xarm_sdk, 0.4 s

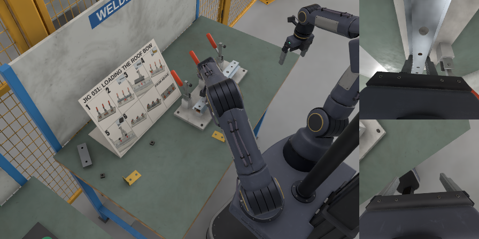R 356 -427 162, 0 0 -100, -31 -95 0, 110. L 526 -128 79, 10 -49 -87, 98 20 0, 32. Base. Camera -11 633 1085, 42 -40 -81, -70 -72 0
right.set_servo_cartesian([355.5, -426.8, 162.0, 180.0, 0.0, -18.0])
right.set_gripper_position(850)
left.set_servo_cartesian([525.7, -127.9, 78.8, -179.8, 29.8, 101.8])
left.set_gripper_position(246)
base.move(0.0, 0.0, 0.0)

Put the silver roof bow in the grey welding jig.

right.set_servo_cartesian([355.6, -427.0, 161.9, 179.9, 0.0, -18.0])
left.set_servo_cartesian([525.2, -127.2, 69.3, -179.8, 29.9, 101.8])
left.set_gripper_position(0)
base.move(0.1, -0.2, 0.0)
